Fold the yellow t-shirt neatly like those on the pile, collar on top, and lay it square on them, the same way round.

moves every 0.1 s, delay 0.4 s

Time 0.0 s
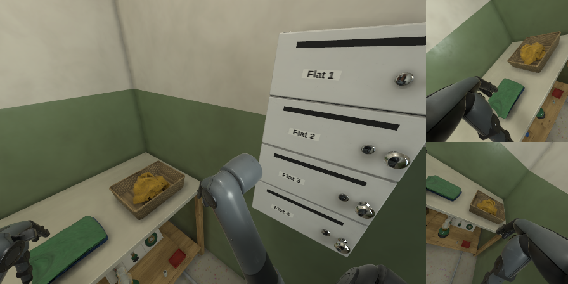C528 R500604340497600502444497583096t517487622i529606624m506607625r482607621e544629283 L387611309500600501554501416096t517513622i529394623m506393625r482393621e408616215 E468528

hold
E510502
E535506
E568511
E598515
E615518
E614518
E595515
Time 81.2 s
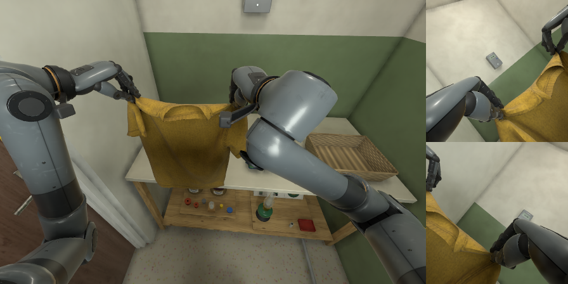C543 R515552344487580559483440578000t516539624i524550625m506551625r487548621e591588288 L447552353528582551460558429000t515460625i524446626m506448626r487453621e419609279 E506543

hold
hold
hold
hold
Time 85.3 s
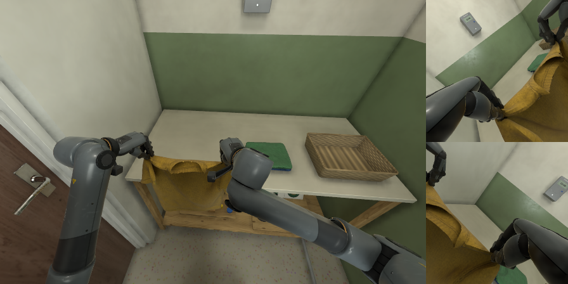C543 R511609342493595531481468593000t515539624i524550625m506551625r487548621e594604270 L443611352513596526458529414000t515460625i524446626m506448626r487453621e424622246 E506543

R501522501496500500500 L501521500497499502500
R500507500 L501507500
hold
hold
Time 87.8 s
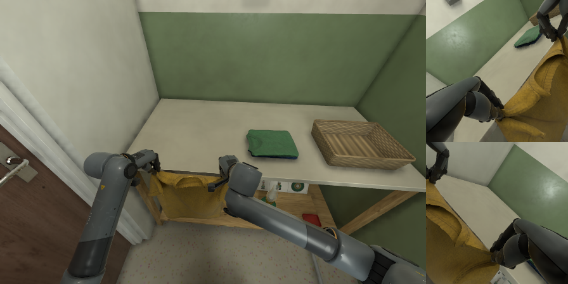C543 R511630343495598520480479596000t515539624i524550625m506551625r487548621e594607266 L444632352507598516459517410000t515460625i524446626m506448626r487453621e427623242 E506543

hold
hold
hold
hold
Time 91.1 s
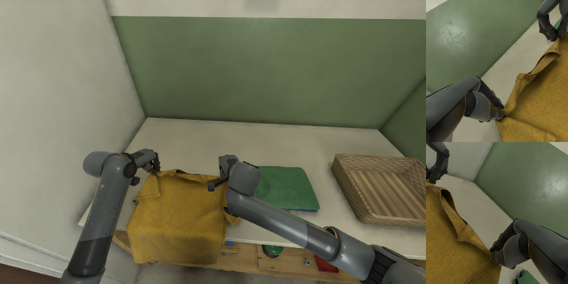C543 R511630343495598520480480596000t515539624i524550625m506551625r487548621e593607264 L444632352507599515459517410000t515460625i524446626m506448626r487453621e427623240 E506543

hold
hold
hold
hold
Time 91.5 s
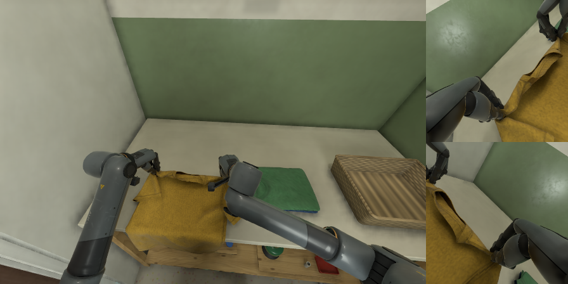C543 R511630343495598520480479596000t515539624i524550625m506551625r487548621e594607267 L444632353507598516459517410000t515460625i524446626m506448626r487453621e427623242 E506543

hold
hold
hold
hold
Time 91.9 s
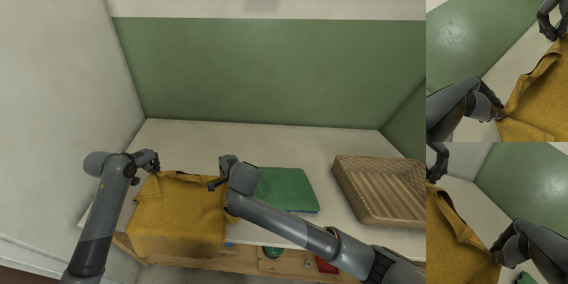C543 R511630343495598520480479596000t515539624i524550625m506551625r487548621e594607266 L444632352507598516459517410000t515460625i524446626m506448626r487453621e427623242 E506543

hold
hold
hold
hold
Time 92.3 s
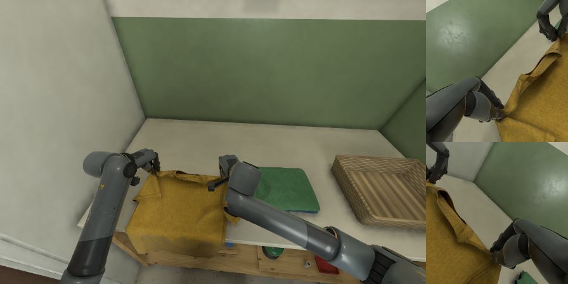C543 R511630343495598520480479596000t515539624i524550625m506551625r487548621e594607266 L444632352507598516459517410000t515460625i524446626m506448626r487453621e427623242 E506543

hold
hold
hold
hold
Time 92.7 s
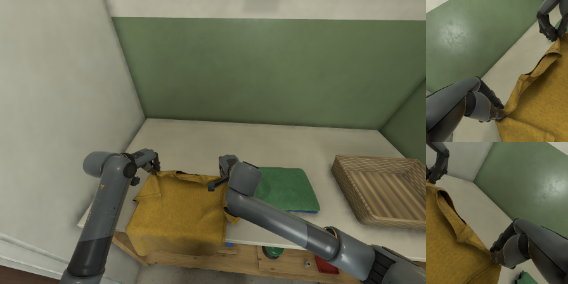C543 R511630343495598520480479596000t515539624i524550625m506551625r487548621e594607266 L444632352507598516459517410000t515460625i524446626m506448626r487453621e427623242 E506543

hold
hold
hold
hold
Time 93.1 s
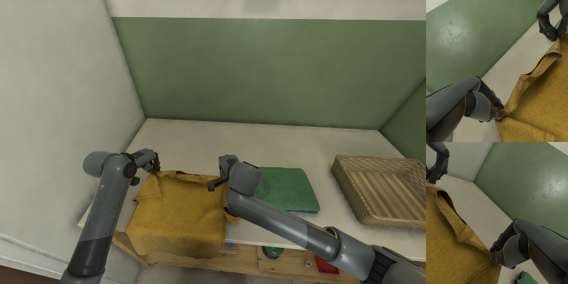C543 R511630343495598520480479596000t515539624i524550625m506551625r487548621e594607266 L444632352507598516459517410000t515460625i524446626m506448626r487453621e427623242 E506543

hold
hold
hold
hold
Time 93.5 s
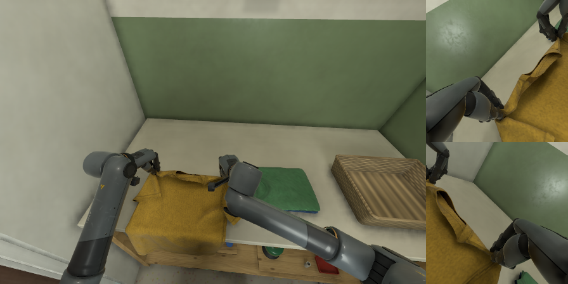C543 R511630343495598520480479596000t515539624i524550625m506551625r487548621e594607266 L444632352507598516459517410000t515460625i524446626m506448626r487453621e427623242 E506543

R501501511 L501501511
R502502522500501500500 L502503522501499500500
R502504528 L502505527
R502504527501501500500 L502504526500498500500
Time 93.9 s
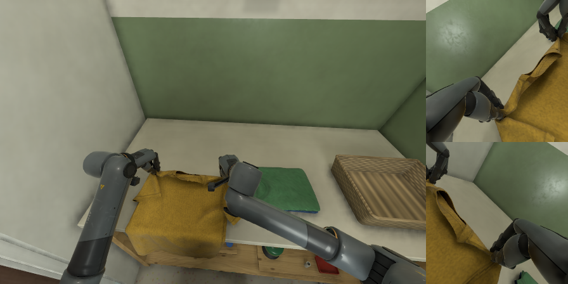C543 R511630343495598520480479596000t515539624i524550625m506551625r487548621e594607266 L444632352507598516459517410000t515460625i524446626m506448626r487453621e427623242 E506543

R502503525 L502503525501498500500
R503503524 L502502525
R502503525501501500500 L502503525501499499500
R502503526e493494512 L502504525
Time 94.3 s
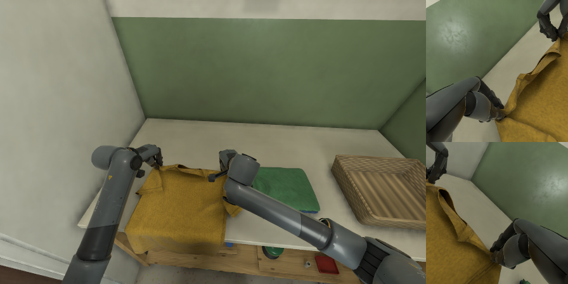C543 R511631351495598520481480596000t515539624i524550625m506551625r487548621e591606270 L444633360507598516460518410000t515460625i524446626m506448626r487453621e427623248 E506543

R502503525 L502503526501499500500
R502503525501501501500 L502502526501498500500
R502503525 L502503526501498500500
R502503526501501500500 L502504526
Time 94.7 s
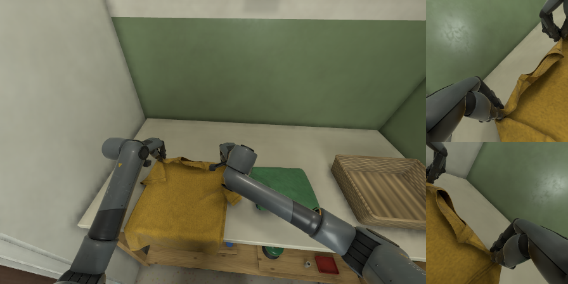C543 R512633364495598521482478596000t515539624i524550625m506551625r487548621e588605275 L445635373508598517462519409000t515460625i524446626m506448626r487453621e428621258 E506543

R502504526 L502504526502499500500
R502504526501501500500 L502504525502498500500
R502502526 L502503525
R502503526501501500500e489490514 L502502525501499500500
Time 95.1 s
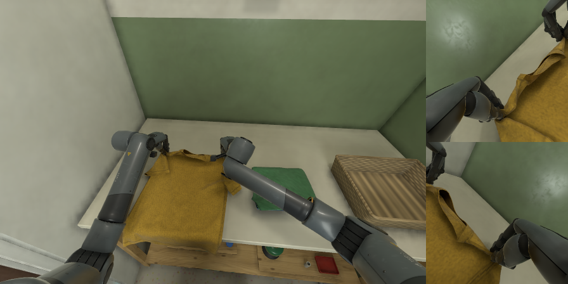C543 R513634375495597522483478596000t515539624i524550625m506551625r487548621e584602280 L446636384507598518464519409000t515460625i524446626m506448626r487453621e430619267 E506543

R502504525 L502502526501499500500
R501503523501501500500 L502503524501498500500
R501501514 L501501515
R501500505
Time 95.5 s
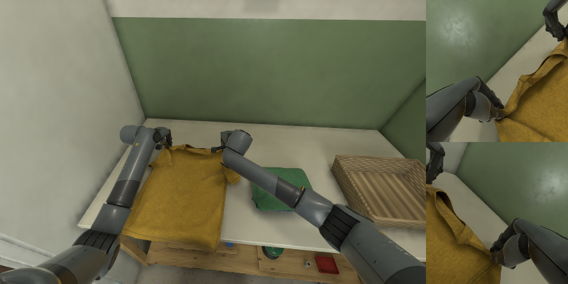C543 R514636387495597523484477596000t515539624i524550625m506551625r487548621e578599286 L447638396507598519466521408000t515460625i524446626m506448626r487453621e431615276 E506543

L500499499
R500499499
hold
hold
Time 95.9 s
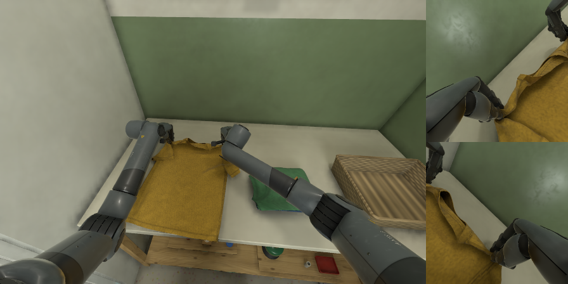C543 R514637394496597523485476596000t515539624i524550625m506551625r487548621e573595290 L447639404507598520467521408000t515460625i524446626m506448626r487453621e433611284 E506543

E504511
E513532
E521552
L500500500 E523556
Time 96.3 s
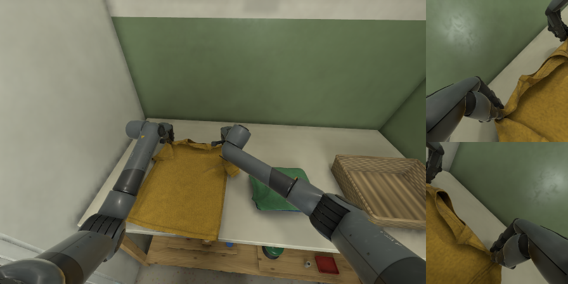C543 R514637395496597524485476596000t515539624i524550625m506551625r487548621e573595290 L447639404507598520468522408000t515460625i524446626m506448626r487453621e433611284 E506543

E516541
hold
hold
hold
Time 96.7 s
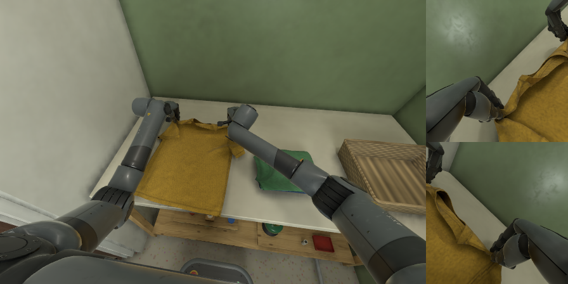C551 R523634395497597524491476597000t515539624i524550625m506551625r487548621e576593288 L457636409508598520462522410000t515460625i524446626m506448626r487453621e437608290 E509551

hold
hold
hold
R501503504497501500500 L501503502497500501500
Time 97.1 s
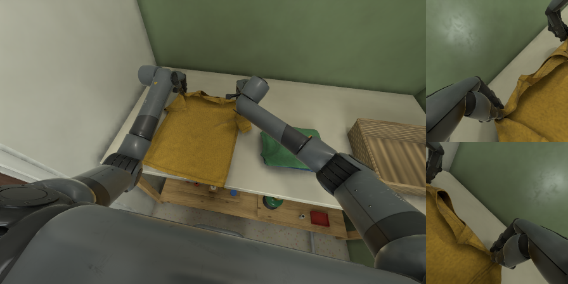C557 R530632396498597524495476597000t515539624i524550625m506551625r487548621e579591287 L465634412509598520459522412000t515460625i524446626m506448626r487453621e439606294 E511557

R501506509494501500500 L501507503495499502500
R501508512493501500500 L501507505494498503500
R501509511493501500500 L501508504493498503500
R501507510493501500500 L501507504494498503500
R501506509494501500500 L501507504494498503500
R502507510494501500500 L502507504494498503500
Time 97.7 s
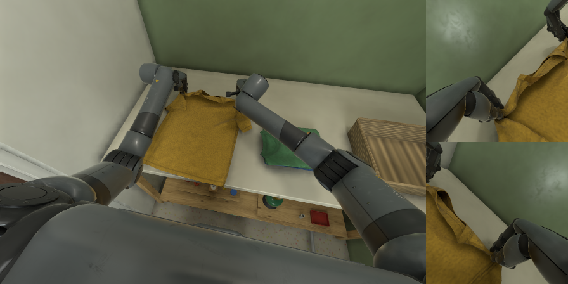C557 R530634398498598520496480598000t515539624i524550625m506551625r487548621e576589289 L465635413507598516459518411000t515460625i524446626m506448626r487453621e440605296 E511557

R502508509494501500500 L502507503495499502500
R501504505496501500500 L501505502497499501500
hold
hold
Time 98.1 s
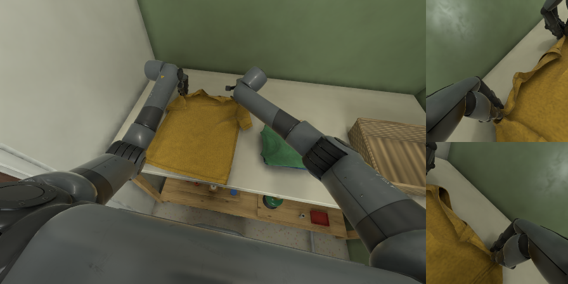C557 R531637402498600509497491600000t515539624i524550625m506551625r487548621e568584294 L465639414503600506461507408000t515460625i524446626m506448626r487453621e442601301 E511557

hold
hold
hold
hold
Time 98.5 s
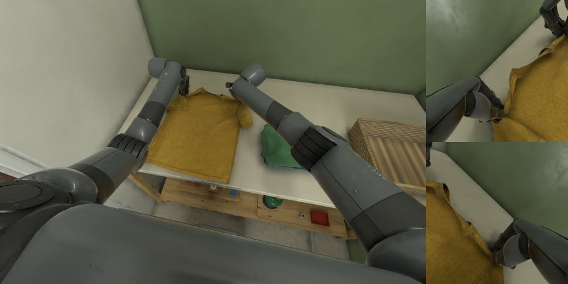C557 R531639405498600503498497600000t515539624i524550625m506551625r487548621e561579297 L465641415501600501462501407000t515460625i524447626m506448626r487453621e444598304 E511557

Rt505529486m500491495 Lt506466485i498520491r500499500
Rt503517492i500494497m500499497r499507501 Lt504480492i499510496m500503496r499492501
Rt502496498i501510500m500514500r498517501 Lt502503498i501493499m500486500r498482501
Rt501483500i502521500m500518500r498521500 Lt502517499i502484500m500484499r498480500
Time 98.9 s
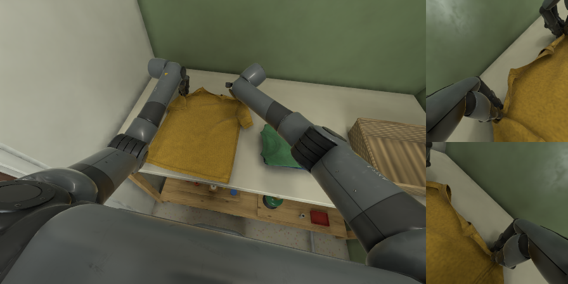C557 R531639405498600503498497600000t515539624i524550625m506551625r487548621e561579297 L465641415501600501462501407000t515460625i524447626m506448626r487453621e444598304 E511557

Rt502479501i502521500m500516500r499515499 Lt502521499i502483499m500486499
Ri502516499m500512500 Lt501520500i502484499m500489499r499492499
Rt500493500i501506499m500506500r499506499 Lt500509499i501493499r499494500
Ri500501500m500503500 Lt500503500i500498500
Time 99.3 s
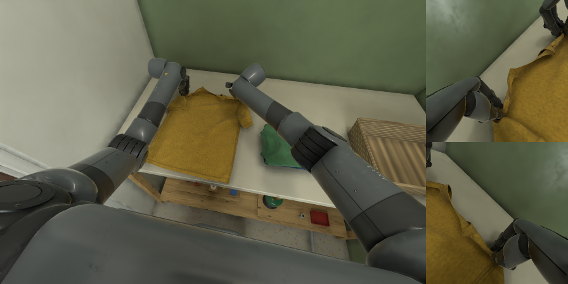C557 R531639405498600503498497600000t515540623i524553625m506555624r487554622e561579297 L465641415501600501462501407000t515459624i524445626m506445626r487446622e444598304 E511557

Lm500499500
hold
Lt500499500
R500500500
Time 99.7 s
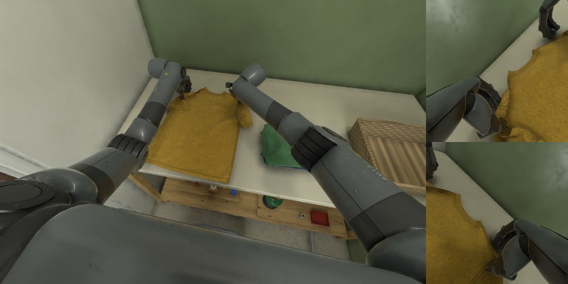C557 R531639405498600503498497600036t517520624i526573624m506572625r485569621e561579297 L465641415501600501462501407035t517479623i526427624m506428625r485430621e444598304 E511557

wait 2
R499488499 L500488499
R499477499 L500477499
R500472498 L500472500
R502473496 L499473499
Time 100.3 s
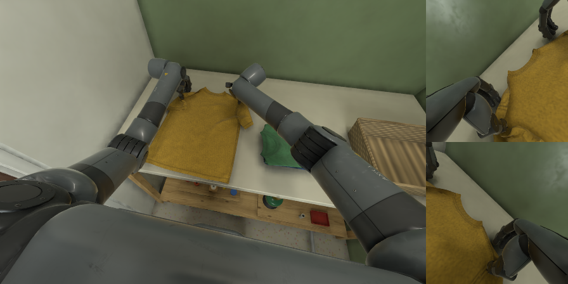C557 R531639405498600503498497600036t517521623i526573625m506573625r485573621e561579297 L465641415501600501462501407035t517479623i526427625m506427625r485428621e444598304 E511557

R511478487500498500500 L491478496499501500500
R521483478500495500500e543508486 L482483492499502500500
R527485474499494500500 L478485489
R528485474499494500500 L478485488500502500500
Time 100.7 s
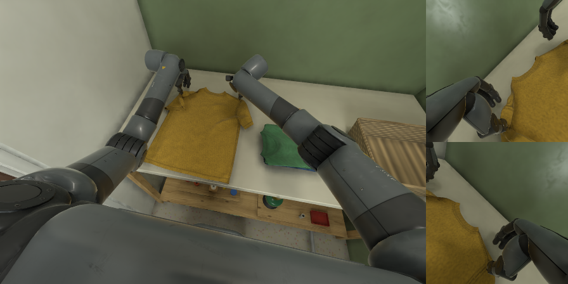C557 R531631404498600504498496600036t517521623i526573625m506573625r485573621e565579297 L465633415501600501462502407035t517479623i526427625m506427625r485428621e443598305 E511557

R527486474499494500500 L476485489
R526487475499494500500 L477485489500502500500
R527487476499494500500 L477486489
R526487478499495500500 L480487489499501500500e492502496
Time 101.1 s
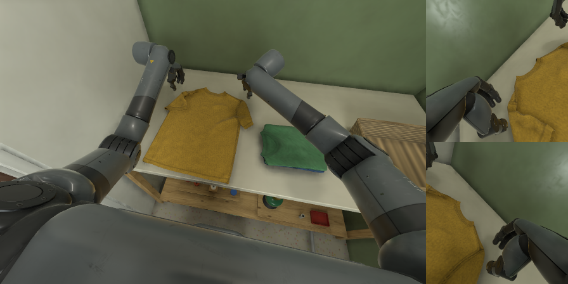C557 R540622395498600504491496600036t517521623i526573625m506573625r485573621e580581292 L458624411501600501460501408035t517479623i526427625m506427625r485428621e439598303 E511557

R517492486499497500500 L488492493499501500500
L496497498
L499500501
hold
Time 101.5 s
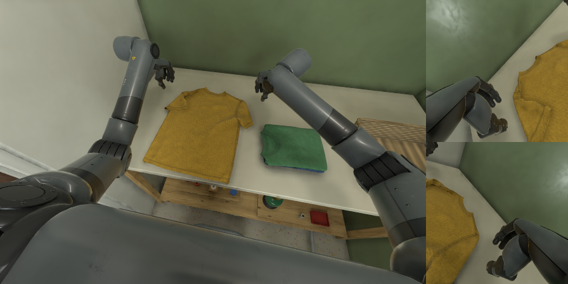C557 R552616384498600504483496598036t517521623i526573625m506573625r485573621e595583283 L448618406501600501458501409035t517479623i526427625m506427625r485428621e433599300 E511557

hold
hold
L501499499
hold
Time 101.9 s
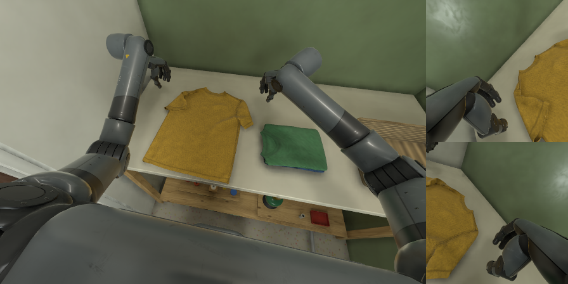C557 R555614382498600503481497598036t517521623i526573625m506573625r485573621e599583280 L446617405501600501457501409035t517479623i526427625m506427625r485428621e432599300 E511557

hold
R500501484500497500500 L507504487500505500500
R499503469500495500500 L515507474500510500500
R499504463500494500500 L518507467500511500500
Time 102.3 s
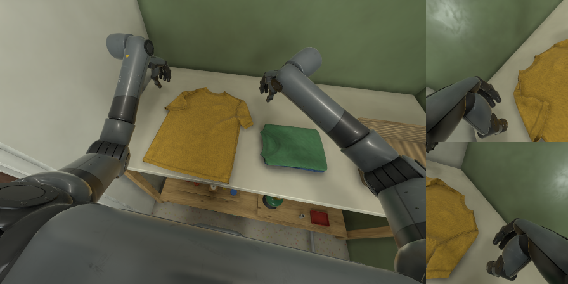C557 R555614382498600503481497598036t517521623i526573625m506573625r485573621e599583281 L446616405501600501457501409035t517479623i526427625m506427625r485428621e432599300 E511557

R499503464500494500500e519503474 L518506468500511500500
R499504466500494500500 L517508470500512500500
R499506465499494501500 L517509471500512500500
R499505465499494501500 L518508470499511500500
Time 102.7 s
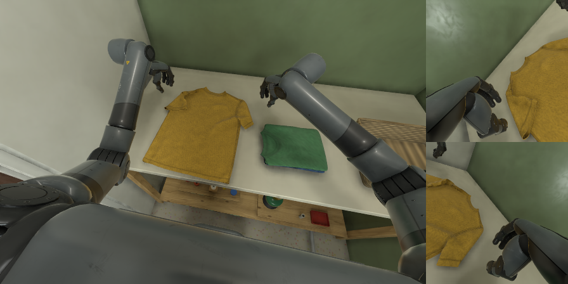C557 R555615374498600503476497597036t517521623i526573625m506573625r485573621e603585275 L450619398501600501449501414035t517479623i526427625m506427625r485428621e431602296 E511557

R500504465500494500500 L518508469499512500500
R500504465500495500500 L518508469499512500500
R500503465499495500500 L517509470499511500500
R500503466499494500500 L517508471500511500500
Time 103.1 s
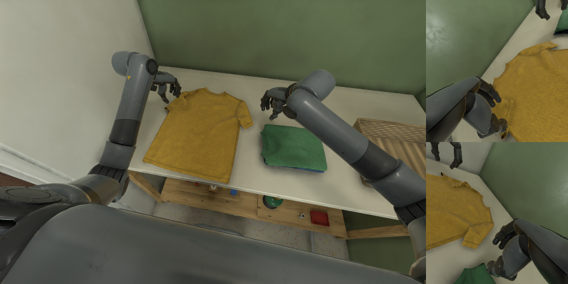C557 R555617358497600503468496595036t517521623i526573625m506573625r485573621e611586264 L458622384500600501435501424035t517479623i526427625m506427625r485428621e431609287 E511557

R499503469499494500500 L517507473500511500500
R499502480 L510504483499507499500
L503502494
hold
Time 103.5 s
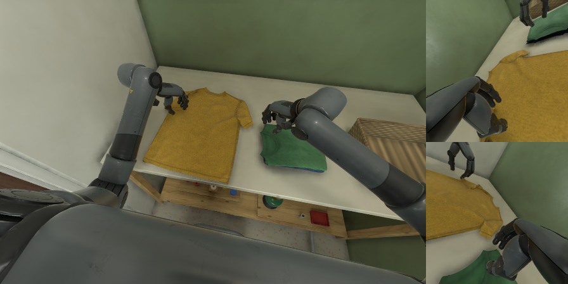C557 R555619343497600503460496592036t517521623i526573625m506573625r485573621e617586252 L466626371500600501423501436035t517479623i526427625m506427625r485428621e430613279 E511557

hold
hold
hold
R500497500 L500497500
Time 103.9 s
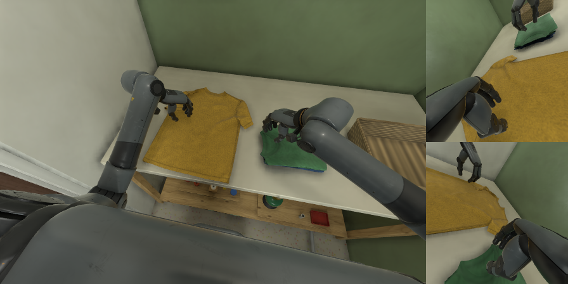C557 R555620336497600503456496590036t517521623i526573625m506573625r485573621e620585245 L470627365501600501418501443035t517479623i526427625m506427625r485428621e430615274 E511557

R500491500e501490500 L500491500e503492500
R500484500e501482500 L500484500e503484499
R500482500e500480500 L500482500e501481499
R500486499e500485500 L500486499e500485500
